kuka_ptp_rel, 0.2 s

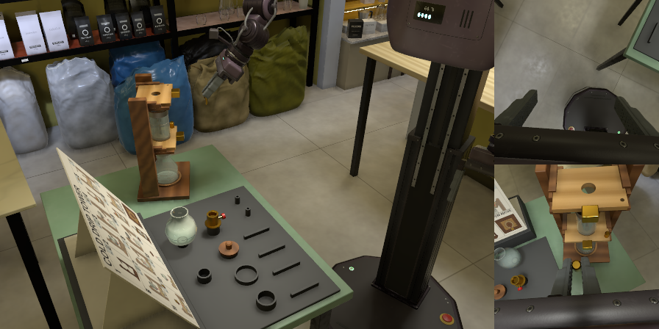R joints 55 120 -102 128 -11 -35 120, 301 -552 321, 47 -43 -77, -67 -74 0, 12. L joints -55 23 -14 144 19 -67 8, 254 198 255, 34 -1 -94, 0 -100 1, 110. Torso joints 898. Base. Camera 1144 289 866, -64 -53 -56, -63 77 0

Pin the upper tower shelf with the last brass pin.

R: PTP_REL {A1 0.46, A2 2.72, A3 3.39, A4 -3.05, A5 -4.18, A6 5.40, A7 1.48}
R: GRIP(0.3)
L: PTP_REL {A1 -0.07, A2 -0.14, A3 0.10, A4 0.01, A5 -0.13, A6 0.04, A7 -0.03}
